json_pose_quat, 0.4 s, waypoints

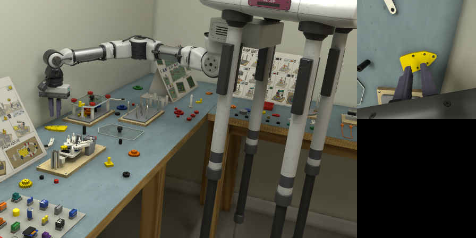R 760 352 72, 0 -2 -100, 84 54 -1, 15. Base. Camera -516 1405 661, 51 -79 -34, -82 -57 9
{"arm": {"position": [0.760, 0.352, 0.072], "rotation": [0.002, 0.479, 0.878, -0.008], "gripper": 0.015}, "base": [0.000, 0.000, 0.000]}

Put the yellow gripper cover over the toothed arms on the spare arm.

{"arm": {"position": [0.768, 0.349, 0.053], "rotation": [-0.001, 0.479, 0.878, -0.003]}}
